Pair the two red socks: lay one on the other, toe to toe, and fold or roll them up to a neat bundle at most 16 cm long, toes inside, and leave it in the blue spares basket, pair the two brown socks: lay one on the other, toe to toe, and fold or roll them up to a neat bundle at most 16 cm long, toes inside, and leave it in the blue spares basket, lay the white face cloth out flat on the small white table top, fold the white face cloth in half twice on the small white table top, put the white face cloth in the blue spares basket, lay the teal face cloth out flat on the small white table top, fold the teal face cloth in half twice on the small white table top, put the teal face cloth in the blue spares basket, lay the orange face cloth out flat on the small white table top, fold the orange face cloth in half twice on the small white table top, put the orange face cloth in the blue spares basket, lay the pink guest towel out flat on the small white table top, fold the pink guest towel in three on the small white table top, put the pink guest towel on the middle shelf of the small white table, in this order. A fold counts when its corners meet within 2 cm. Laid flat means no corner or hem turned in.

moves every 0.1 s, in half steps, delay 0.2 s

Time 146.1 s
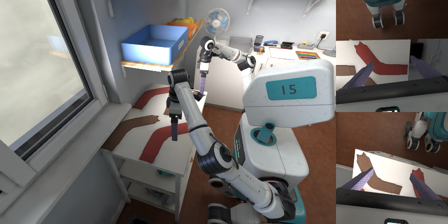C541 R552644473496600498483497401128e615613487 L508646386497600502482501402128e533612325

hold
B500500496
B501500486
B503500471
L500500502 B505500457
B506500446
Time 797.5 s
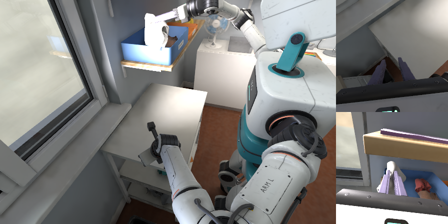C541 R485549480415533541542496591013e598558499 L475660360467587538576501565044e519578264

hold
hold
hold
hold
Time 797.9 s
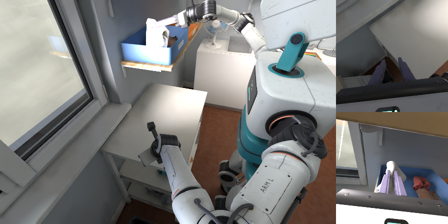C541 R485554485415533541542496591013e601562501 L475660360467587537576501565044e519578264

hold
hold
hold
hold
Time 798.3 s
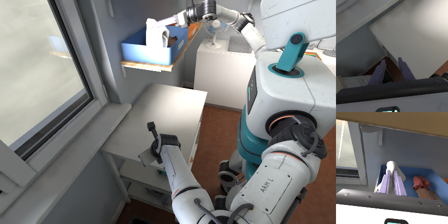C541 R485554485415533541542497591013e601562501 L475660360467587537576501565044e519578264

hold
hold
hold
hold
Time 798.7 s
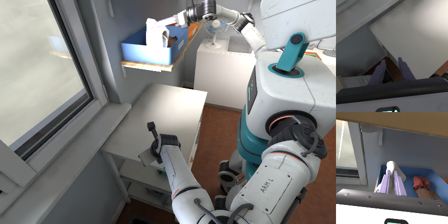C541 R485554485415533541542497591013e601562501 L475660360467587537576501565044e519578264

hold
hold
hold
hold
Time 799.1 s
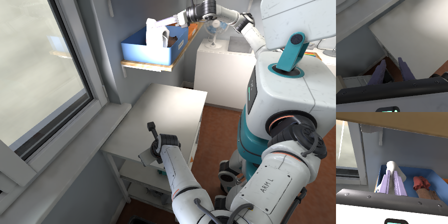C541 R485554485415533541542497591013e601562501 L475660360467587537576501565044e519578264

hold
hold
hold
R504498517
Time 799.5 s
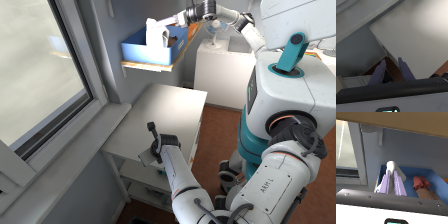C541 R485554485415533541542497591013e601562501 L475660360467587537576501565044e519578264

R509498533
R511502547 L500500500
R512510554
R514514554500500500500
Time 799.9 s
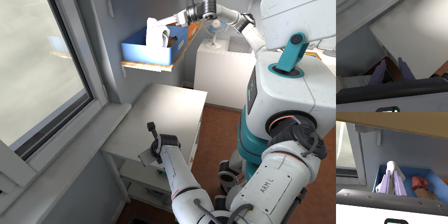C541 R486554489415533541542496591013e603563502 L475660360467587538576501565044e519578264

R514518554
R514526554498500498500
R513536550498500496500
R506548535497500492500e522512504
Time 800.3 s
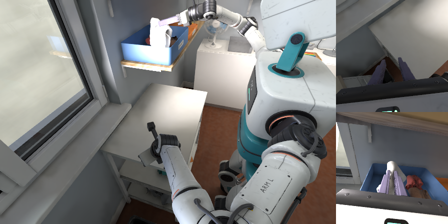C541 R490557501415533541542496590013e610569504 L475660360467587538576501565044e519578264

R498556520495500489500e508504501
R494556501494500483500
R492556485490500479500
R487550472488500477500
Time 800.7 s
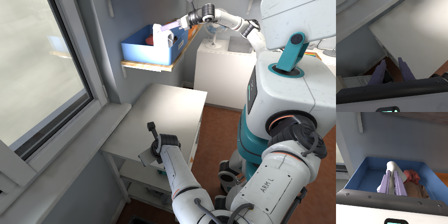C541 R491567509417539540542496591013e614572505 L475660360467587537576501565044e519578264

R484540464491500475500
R486534464491500475500
R487532468489500475500
R489530473489500475500
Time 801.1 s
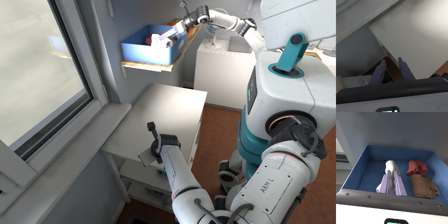C541 R488578504425555537542496591013e607569504 L475660360467587537576501565044e519578264

R491530475489500475500
R489530473491500475500
R485530472490500477500
R486526476492500481500
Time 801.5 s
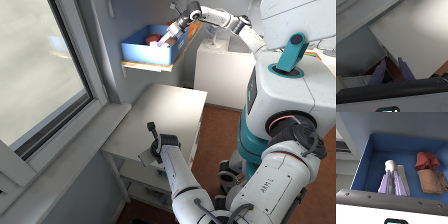C541 R484585498437571531541496591013e597565501 L475660360467587537576501565044e519578264

R492520483493500487500
R497510492497500494500
hold
hold
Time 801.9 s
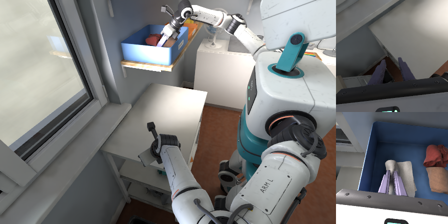C541 R481590493448581526540496592013e588562497 L475660360467587537576501565044e519578264

R500496498502500504529
R500490496505500511530
R500480498508500517500e525498511
R502472502510502523500e533500514
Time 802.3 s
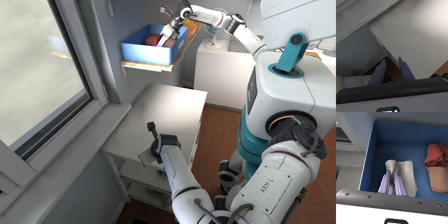C541 R481590492448581526540496592013e587562497 L475660360467587537576501565044e519578264

R506468503510500523500
R508468505510500523500
R509466507510500523500
R511466509510500523505
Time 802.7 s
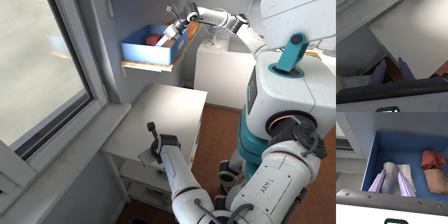C541 R482585492437570532541495591043e594563499 L475660360467587538576501565044e519578264

R513466513508500521500
R514468518506500519500
R510474515506500515500
R507484511505500509500
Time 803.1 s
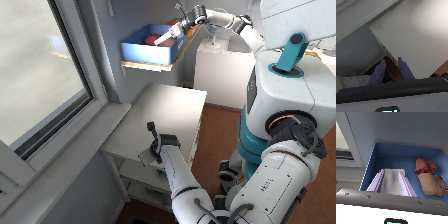C541 R485577494426556537542496591048e601566502 L475660360467587538576501565044e519578264

R504494504502500504500
R502498502500500502505
hold
hold
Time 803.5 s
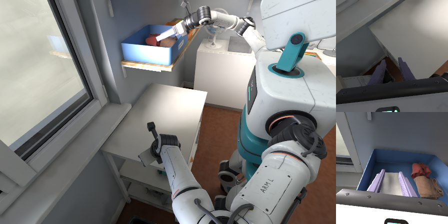C541 R487573496421549538542496591048e606568504 L475660360467587537576501565044e519578264

hold
R500502500500500500497
hold
hold
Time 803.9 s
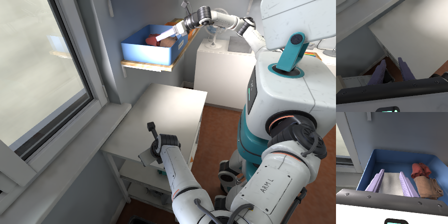C541 R487573497421548538542496591053e606568504 L475660360467587537576501565044e519578264

R500500500500500500507
hold
R501502508500500498495
R505504525
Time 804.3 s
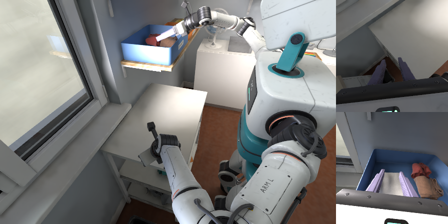C541 R487574497421548538542496591050e606568504 L475660360467587537576501565044e519578264

R511510543497500494486
R516514558495500489500
R519518566493500487491
R519524566492500483500e516500502
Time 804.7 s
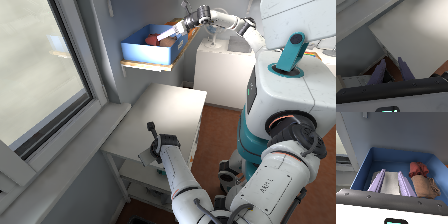C541 R489575502423551538542496591036e608569504 L475660360467587537576501565044e519578264

R517528564490500479492
R512530558491500475500
R507528543491500475497
R505522529492500479500
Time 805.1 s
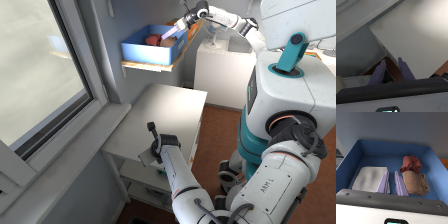C541 R492580516430562534541497591019e611570505 L475660360467587537576501565044e519578264

R502512516495500487500
R501504506
hold
hold
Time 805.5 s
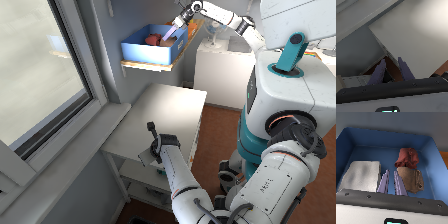C541 R493584524440574529540496591016e605568504 L475660360467587537576501565044e519578264

hold
R507500507500500498496
R515500514498500496492
R522500522497500494500
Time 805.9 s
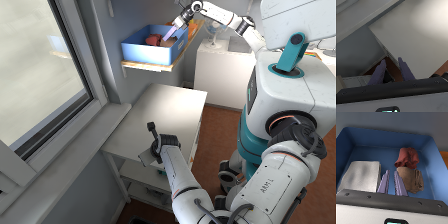C541 R494584524440575530540496591016e605568504 L475660360467587537576501565044e519578264

R525502527497500492500
R522502522497500494500
R514500516
R507500507500500498500
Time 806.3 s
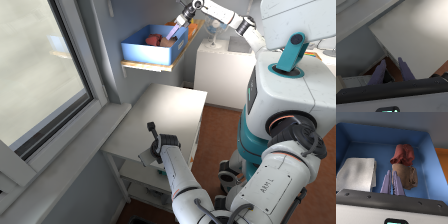C541 R499585529444578528540496591006e607568504 L475660360467587537576501565044e519578264

R502500502500500498504
R500500500500502500504
R500500500500502500504
R500500500500500500504
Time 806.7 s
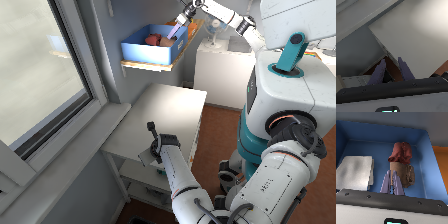C541 R500585530445579528540496591006e607568504 L475660360467587537576501565044e519578264

hold
R500500500500500500497
hold
hold
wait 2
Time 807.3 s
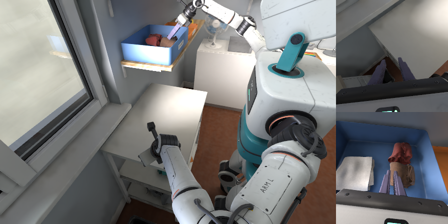C541 R500585530445579528541496591010e607568504 L475660360467587537576501565044e519578264

hold
hold
R490500485502498504500
R475502469503498506500
R464502458505498509500
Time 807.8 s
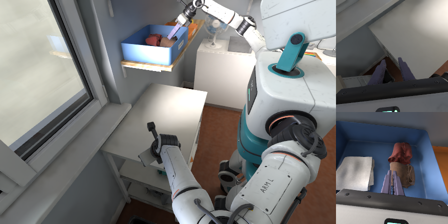C541 R500585530445579528541496591005e607568504 L475660360467587537576501565044e519578264

R457504449505498509500
R454506445501498506500e477492493
R451506447500500504500e467484488
R451508447
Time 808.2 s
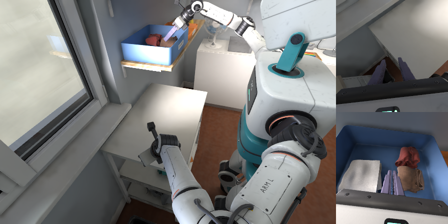C541 R493585521440575530539495592005e605568504 L475660360467587537576501565044e519578264

R453512451498500498500
R456524457497500492500
R464532464496500485500
R480530480494500485500
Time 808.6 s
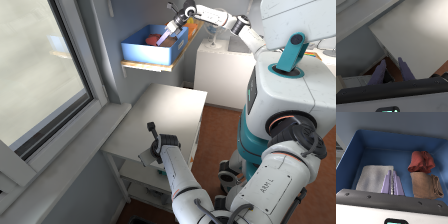C541 R482587510440574529540496592005e596565501 L475660360467587537576501565044e519578264

R495522493493498487500
hold
R500502500498500498497
hold
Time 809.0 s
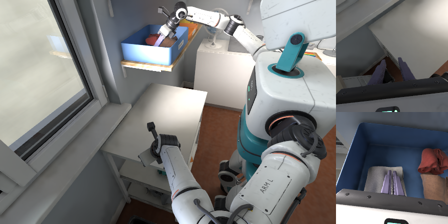C541 R476593505448581526539496592005e586564497 L475660360467587537576501565044e519578264

hold
R500500502502500500509
hold
R500500500500500500500
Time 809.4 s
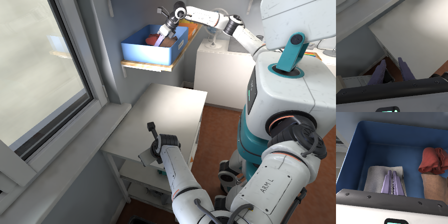C541 R476594505449582525539496592000e586564496 L475660360467587537576501565044e519578264

hold
hold
hold
hold
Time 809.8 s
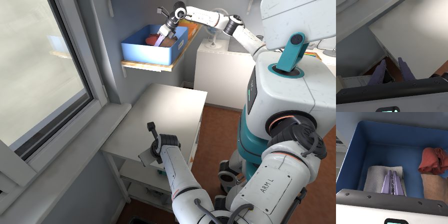C541 R476594505449582525539496592004e586564496 L475660360467587537576501565044e519578264

R500502500
hold
R500502500
R500504500
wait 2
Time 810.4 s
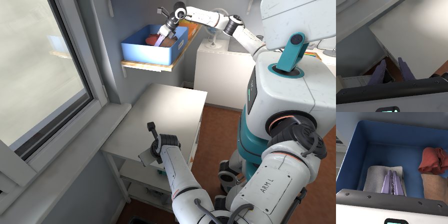C541 R476594505449582525539496592004e586564496 L475660360467587537576501565044e519578264

R500502500
R494504501
R483504504
R475502507
R473502509
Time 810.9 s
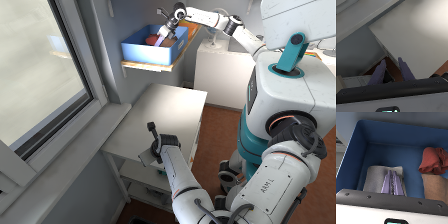C541 R475595506449582525539496592004e584564496 L475660360467587537576501565044e519578264

R473502509
R471502511
R471502511
R471502509
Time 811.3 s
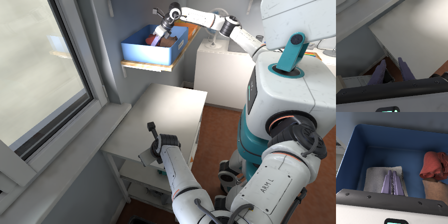C541 R470595508449582525539496592004e580564494 L475660360467587537576501565044e519578264

R473502509
R473502509
R471502509
R471502509
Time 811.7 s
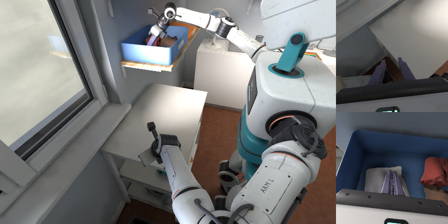C541 R464595510449582525539496592004e574564490 L475660360467587537576501565044e519578264

R471502509
R471502509
R477502508
R487502505
